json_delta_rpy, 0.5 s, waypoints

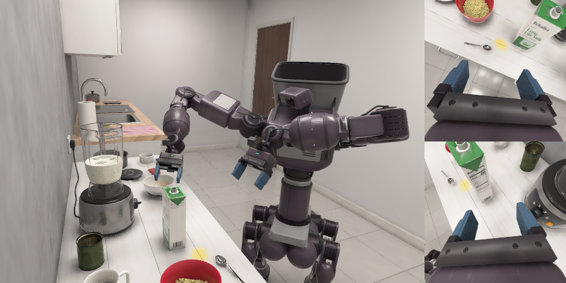R 635 -451 976, 80 25 -55, 34 -94 8, 76. L 676 -121 1044, 58 -33 -75, -50 -87 -1, 94. Camera 1530 79 1398, -90 -35 -26, -37 93 4

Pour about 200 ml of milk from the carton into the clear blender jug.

{"right": {"position": {"x": 13.2, "y": 3.8, "z": -6.4}, "rotation": {"roll": 1.5, "pitch": -1.1, "yaw": 5.6}}, "left": {"position": {"x": 0.5, "y": -0.3, "z": -1.1}, "rotation": {"roll": 0.0, "pitch": 0.1, "yaw": 0.0}}}
